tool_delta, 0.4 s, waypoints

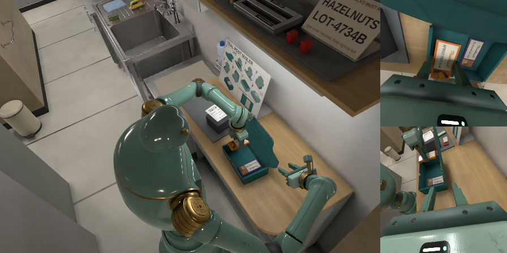R 247 1024 556, -36 57 74, 92 8 39, 40. L 72 1100 763, -1 100 0, 38 1 -93, 49. Base. Camera 1212, -12 77 63, 99 16 0

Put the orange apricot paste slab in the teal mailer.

R500500500 L500523510499500500489 B500500500
